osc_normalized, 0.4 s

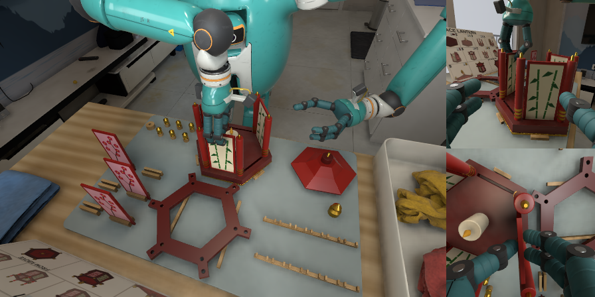R 438 104 952, 6 0 -100, 100 0 6, 4, tips 0 -11 144, 12 10 146, -12 11 145. L 302 296 935, 50 -86 0, -86 -50 0, 89, tips 0 54 145, 12 -53 146, -12 -53 147. Base. Camera 796 265 1340, -62 -27 -74, -33 94 -7

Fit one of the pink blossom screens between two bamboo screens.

[0.018, -0.004, 0.006, 0.000, 0.000, 0.000, 0.86, 0.000, -0.019, 0.013, 0.000, 0.009, 0.008, 0.000, 0.007, 0.008, 0.000, 0.000, 0.000, 0.000, 0.000, 0.000, -0.42, 0.000, 0.000, 0.000, 0.000, 0.000, 0.000, 0.000, 0.000, 0.000, 0.000, 0.000, 0.000]
